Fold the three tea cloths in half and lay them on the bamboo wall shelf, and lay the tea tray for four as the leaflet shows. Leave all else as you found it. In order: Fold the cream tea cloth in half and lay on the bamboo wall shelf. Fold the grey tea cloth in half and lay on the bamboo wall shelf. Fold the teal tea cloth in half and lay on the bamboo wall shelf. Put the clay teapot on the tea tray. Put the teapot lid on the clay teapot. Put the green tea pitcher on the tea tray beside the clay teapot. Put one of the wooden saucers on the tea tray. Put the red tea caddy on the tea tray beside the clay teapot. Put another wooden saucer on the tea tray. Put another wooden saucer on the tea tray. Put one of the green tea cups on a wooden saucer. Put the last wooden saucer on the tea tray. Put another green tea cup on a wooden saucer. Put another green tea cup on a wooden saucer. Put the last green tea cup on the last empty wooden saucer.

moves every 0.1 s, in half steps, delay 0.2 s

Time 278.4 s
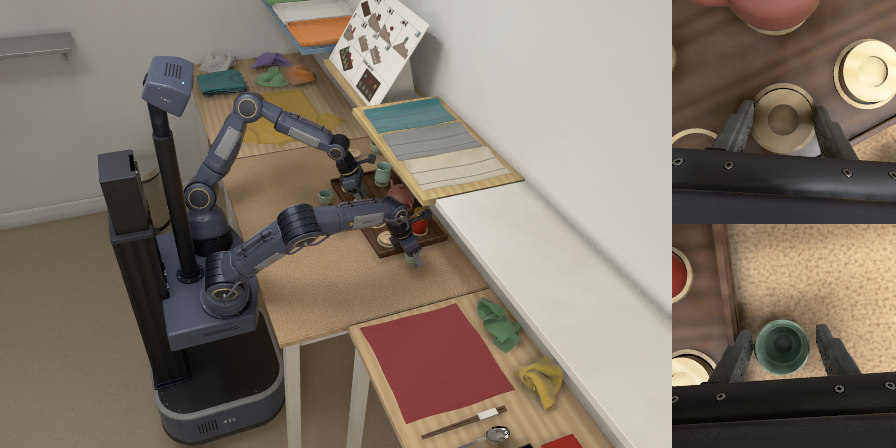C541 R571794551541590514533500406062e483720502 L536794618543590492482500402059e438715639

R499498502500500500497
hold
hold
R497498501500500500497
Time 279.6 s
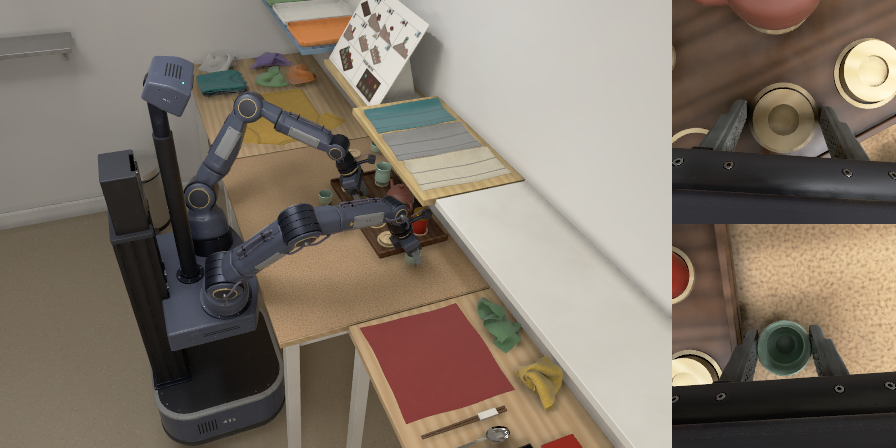C541 R571794551541590514533500406048e483720502 L536794618543590492482500402073e438715639

hold
R499500502500500500497
hold
hold
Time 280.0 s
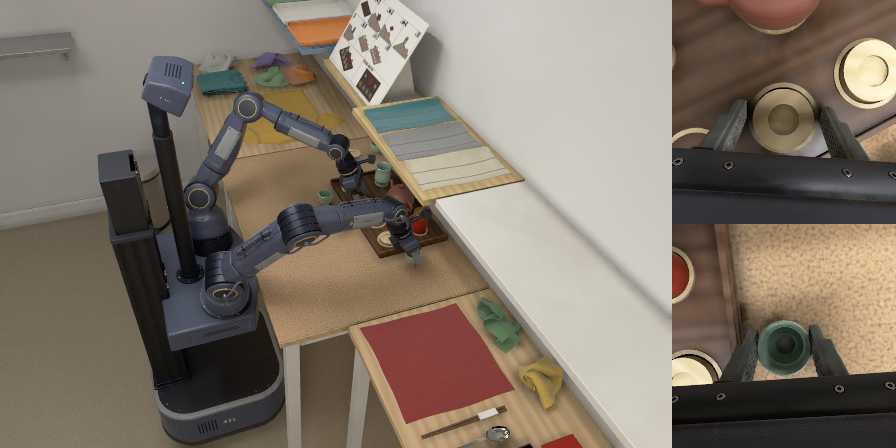C541 R571794551542590514533499406048e483720502 L536794618543590492482500402073e438715639

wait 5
L497484501
L496468500
L494462498
L493466503
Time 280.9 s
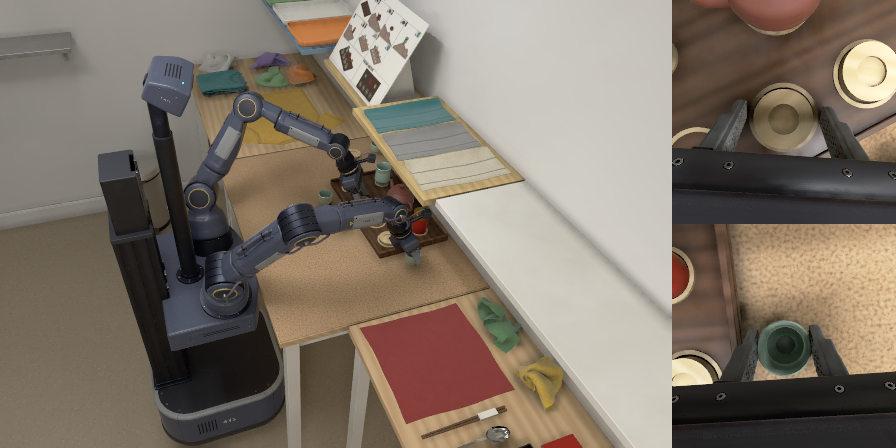C541 R571794551542590514533499406048e483720502 L535790618543590492482500402073e437714639

L492480516500498500500
L491490532500496500500
L486498555500492500500
L482498576500488500500
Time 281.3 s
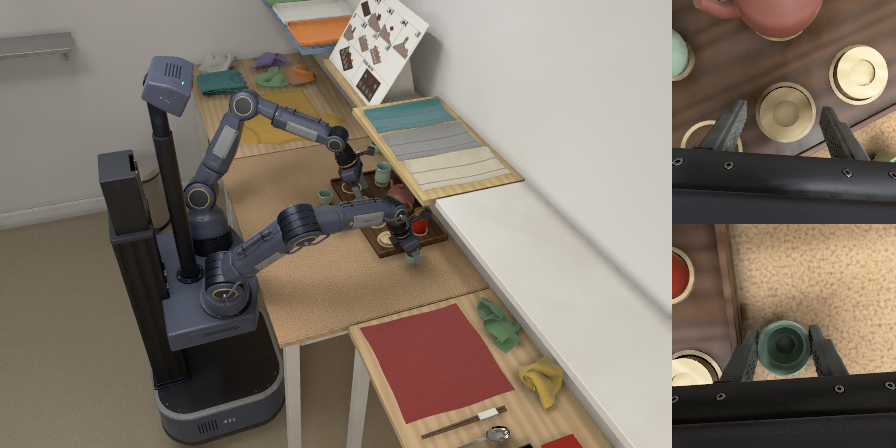C541 R571794551542590514533499406048e483720502 L534787622543590492483500401073e434713640

L478498595500486500500
L478498602500486500504
L479500600500486500500
L481500597500486500500
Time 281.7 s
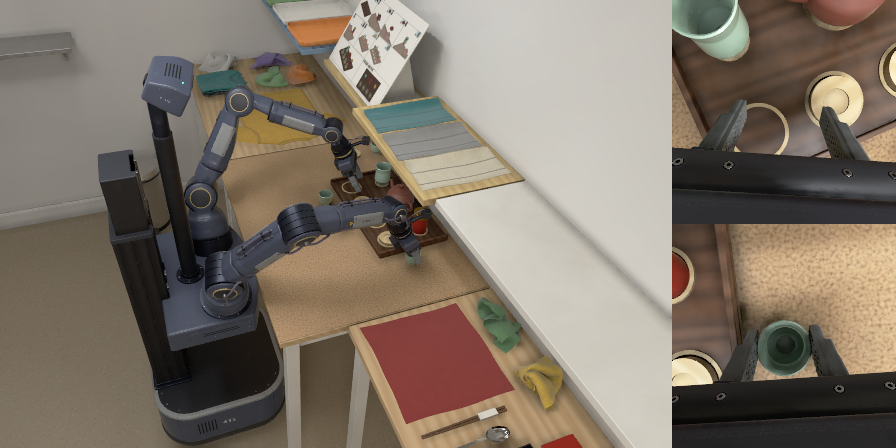C541 R571794551542590514533499406048e483720502 L530787640544590496493500400073e429713645

L484502596503484499500
L486502593501484498500
L486500589500484500500
L486500593500484500500
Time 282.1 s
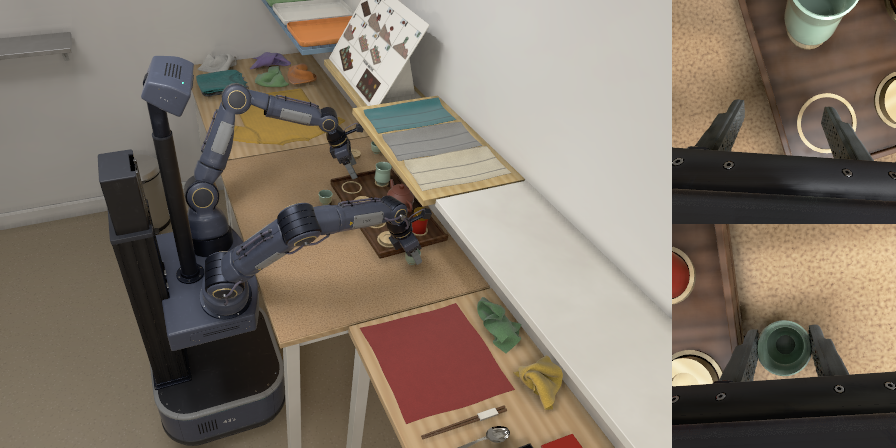C541 R571794551542590514533499406048e483720502 L527787660544590502503500400077e426713650

L489500592500484500500
L491502585500486500503
L497504576500486500500
L502506568500488500500
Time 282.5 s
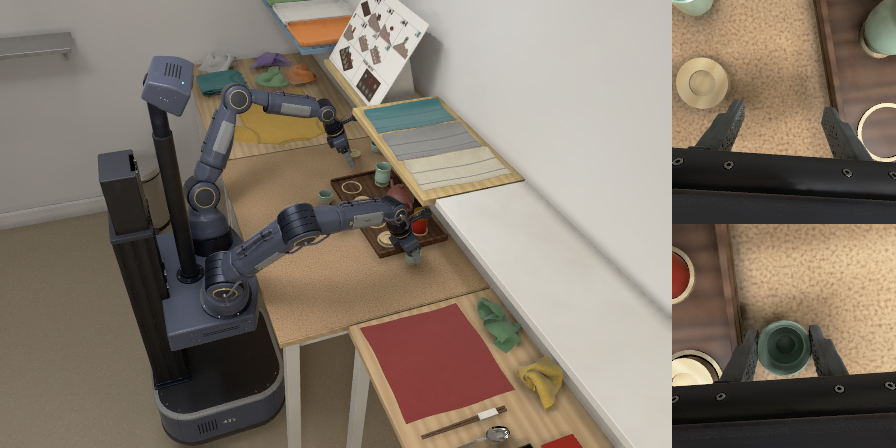C541 R571794551542590514533499406048e483720502 L524787679544590506515500401077e425716654

L506504558500490500500
L510504551502492501497
L513506544503494499500
L515508540501496498500
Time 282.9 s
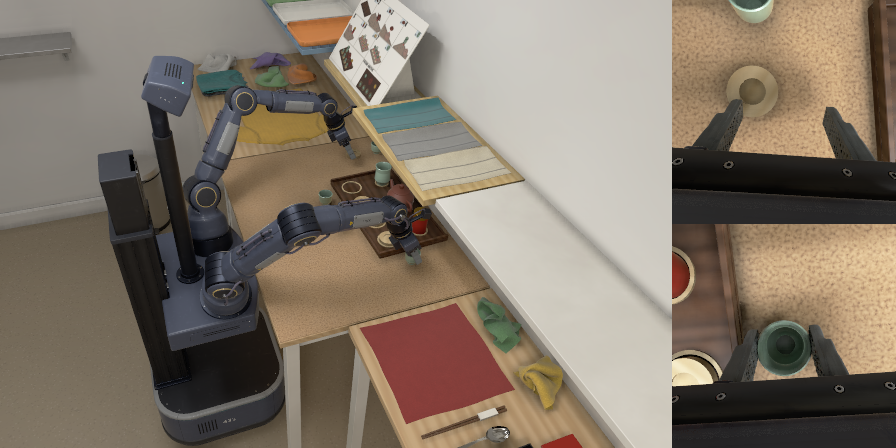C541 R571794551542590514533499406048e483720502 L526789693542590510523500403080e429720658

L515506533500496500500
L513504525
L507502512501498498500
hold
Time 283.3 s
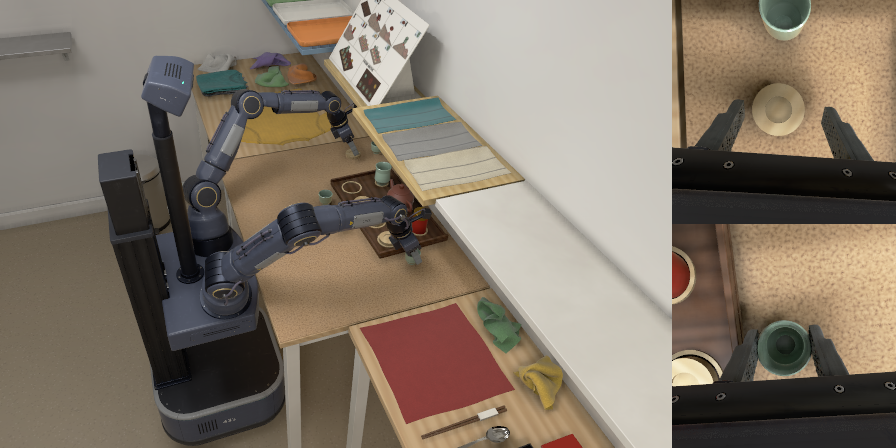C541 R571794551542590514533499406048e483720502 L529790699542590511525500403077e434725660

L499498497500500500503
L499498497500500500500
hold
hold
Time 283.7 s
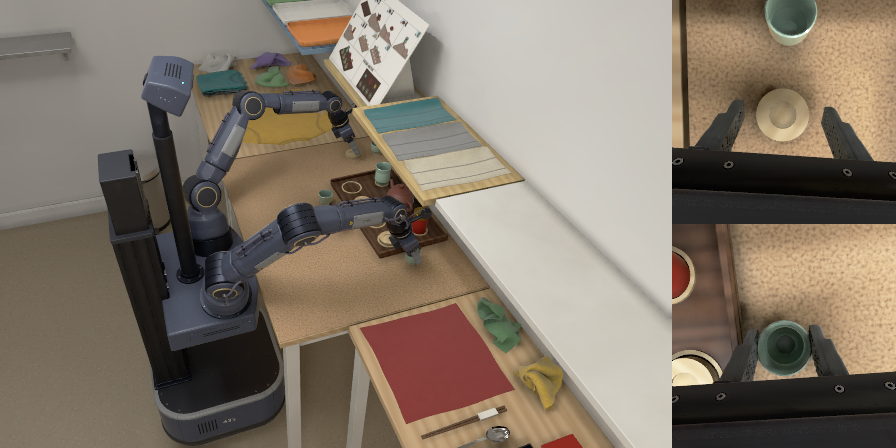C541 R571794551542590514533499406048e483720502 L529791700542590511525500403077e434725660

L498498499500500500497
hold
hold
hold
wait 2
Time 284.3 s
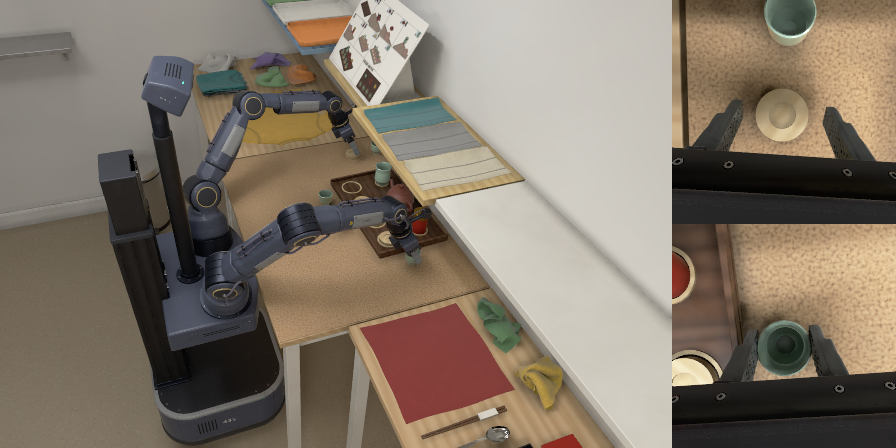C541 R571794551542590514533499406048e483720502 L529791700543590511525500403077e434725660

L501498498
hold
hold
L497498501500500500503
L497500501500500500497
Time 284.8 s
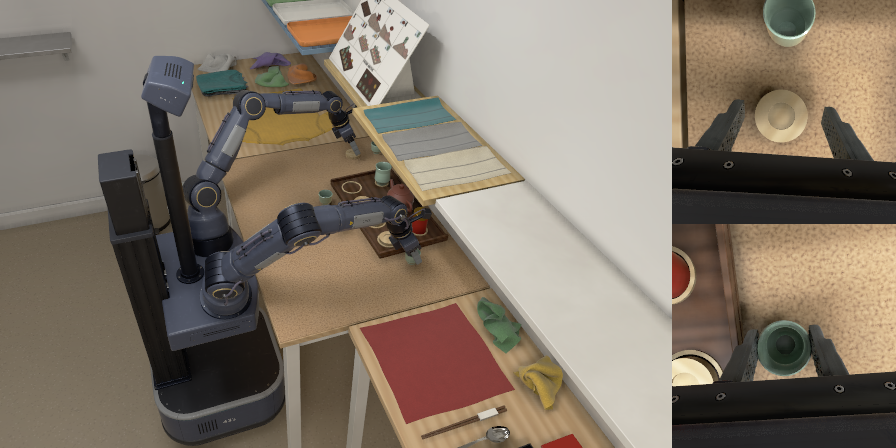C541 R571794551542590514533499406048e483720502 L530791699543590511525500403077e434725660

L498504499
L498512499
L498516499
L499518502500500500496
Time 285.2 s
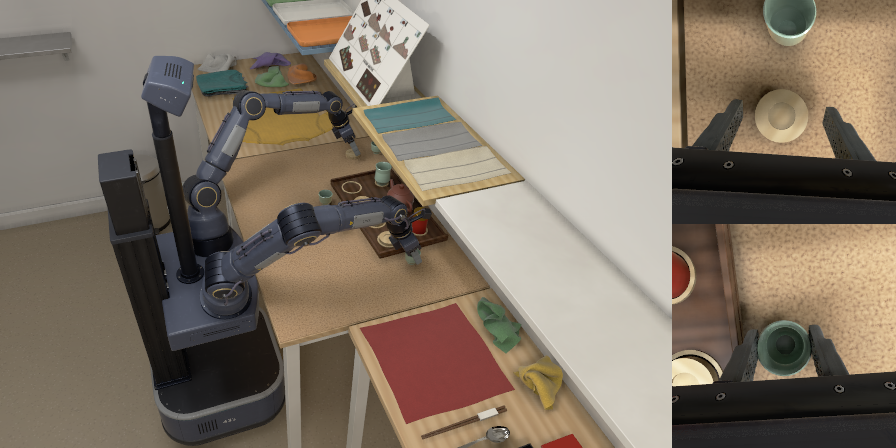C541 R571794551542590514533499406048e483720502 L529792700543590511525500403077e434725660

L500518500
L500516500
L500510500
L499506502
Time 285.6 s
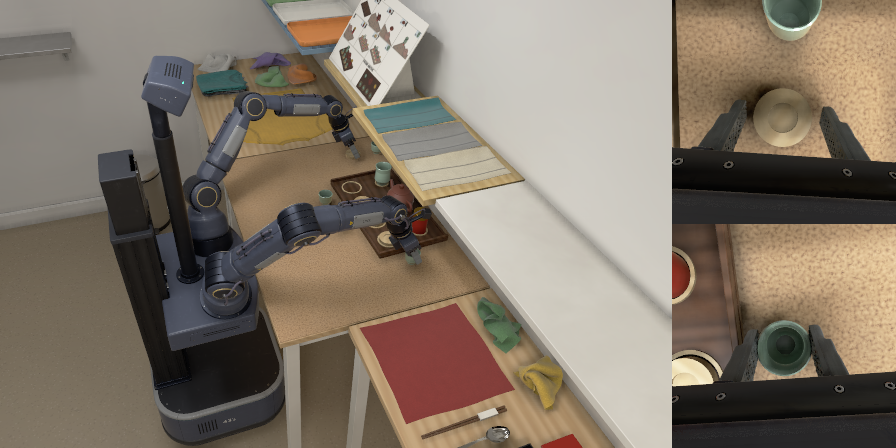C541 R571794551542590514533499406048e483720502 L530796700542590511525500403073e435726661

hold
L500500500
L498498499500500500495
L498498499
L498498499
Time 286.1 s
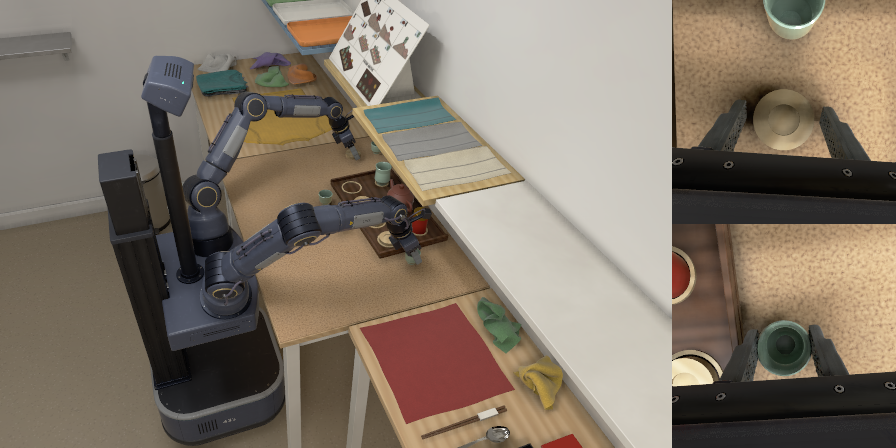C541 R571794551542590514533499406048e483720502 L530797700542590511525500403073e435727661

hold
L498498499501500498495
hold
L498498499500500500500
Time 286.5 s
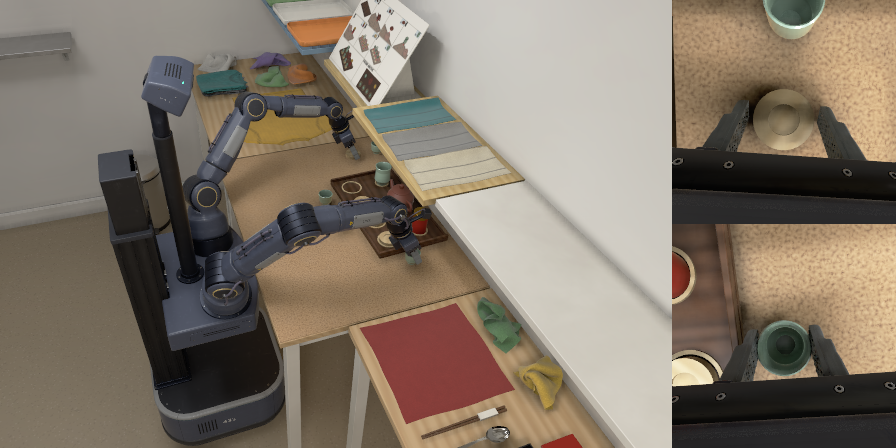C541 R571794551542590514533499406048e483720502 L530797700543590511525500403064e435727661

hold
L498498499500500500495
L498498499
L498498499500500500496
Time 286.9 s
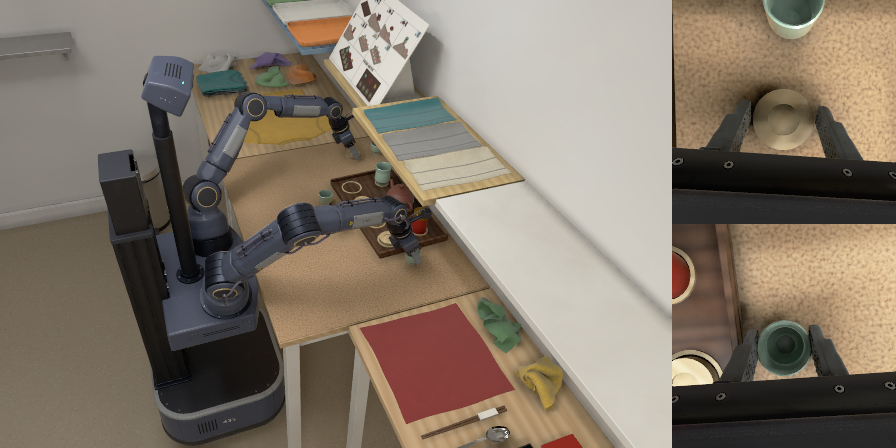C541 R571794551542590514533499406048e483720502 L530797700543590511525500403059e435727661

hold
hold
hold
L500498500500500500505
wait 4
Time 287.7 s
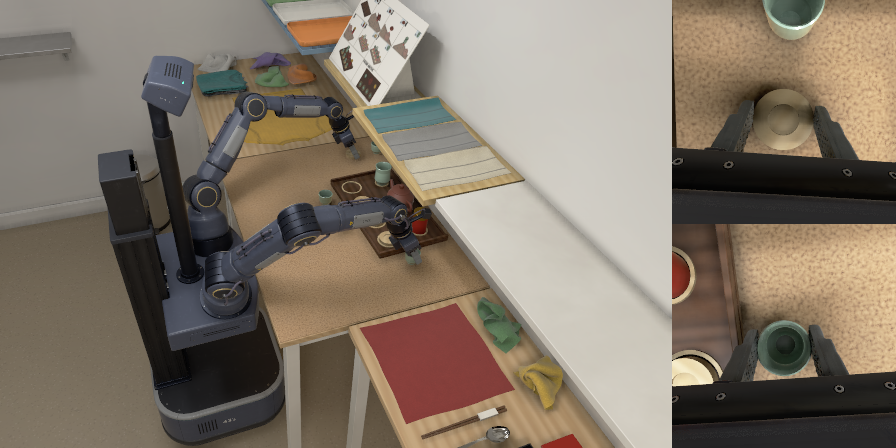C541 R571794551542590514533499406048e483720502 L530797700542590511525500403059e435727661

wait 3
L496482495
L496466491
L494458484500502500500
R498498499 L493460477500504500500
R497490498 L490472467500506500500
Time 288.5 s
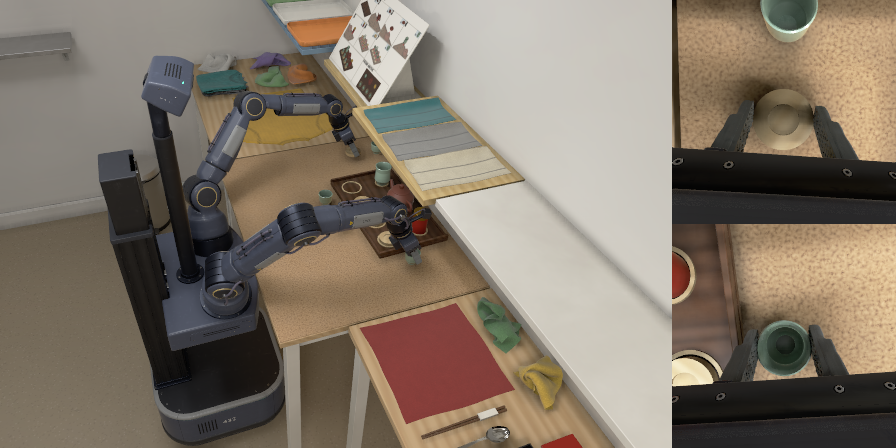C541 R571794551542590514533499406048e483720502 L529792698543590511525500403059e434725660

R496482500 L491482459500506500500
R496468500 L490488444500506500500
R494462501 L489488431500508500500
R493462500 L489490424500510500500
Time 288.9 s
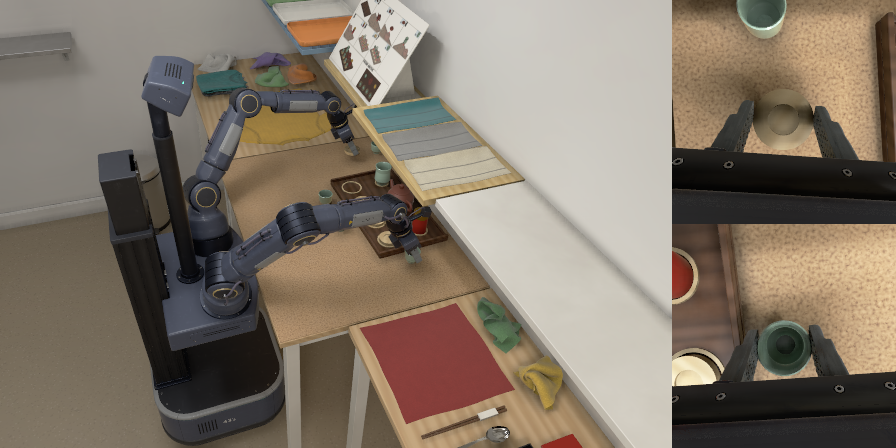C541 R571789551542590514533500406048e482719502 L528787688543590509520500402059e430720657

R491468504 L489492417500512500500e481480485
R485476512 L490494415500512500500
R478484524 L491496421500512500500
R470490536 L494498420500512500500
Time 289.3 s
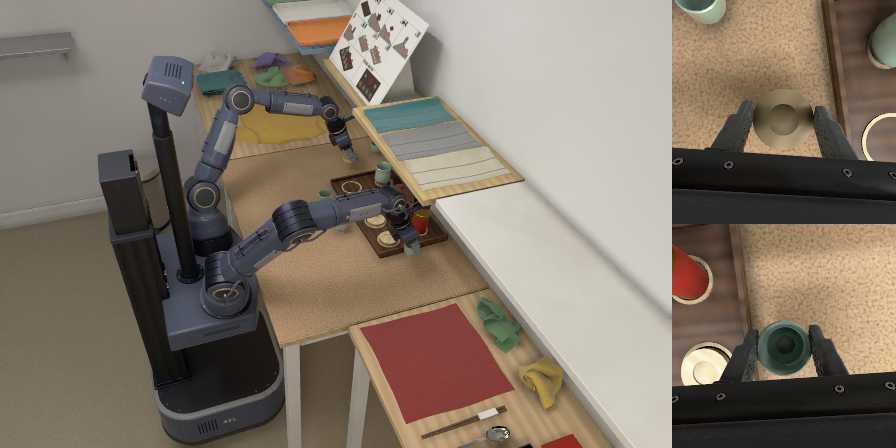C541 R568784553541590514533499406048e480717502 L526786671544590506512500401059e426715653

R465490547 L496500417499512502500
R465492547 L499502416498512499500
R467494545 L502504416498514499500
R472498537 L500502429500512500500
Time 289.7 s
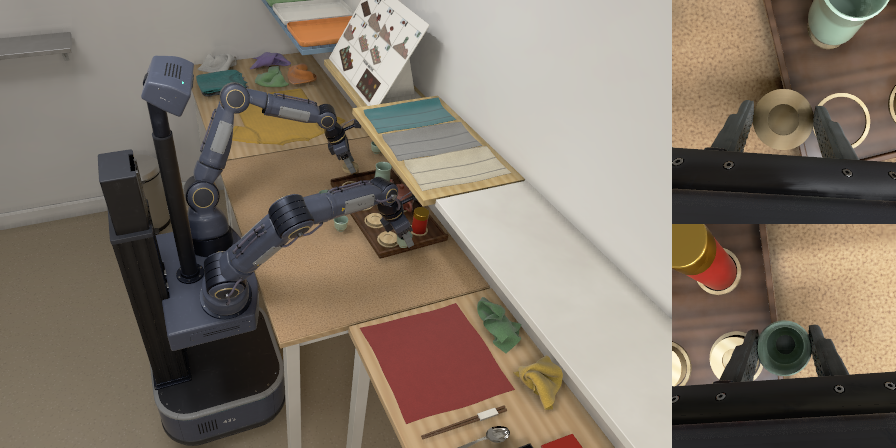C541 R563782561542590514533499406048e478715505 L526786656544590502504500400059e424712649

R476500530 L500502443500508500500
R479506525 L499506464500506500500
R481508523 L500510478
R483510523 L500516488
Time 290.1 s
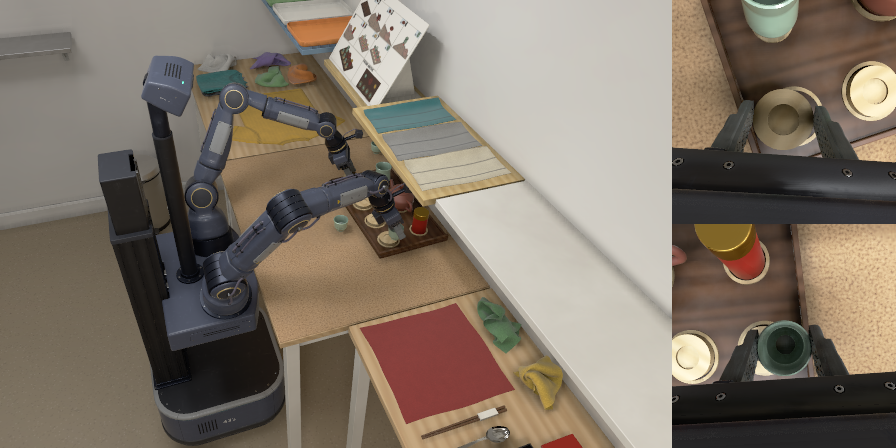C541 R558783568542590514533499406048e477714508 L526787644544590499498500400059e425711646

R485510519 L500518493500502500500
R489510514 L499516494
R491506511 L499512494
L498508496
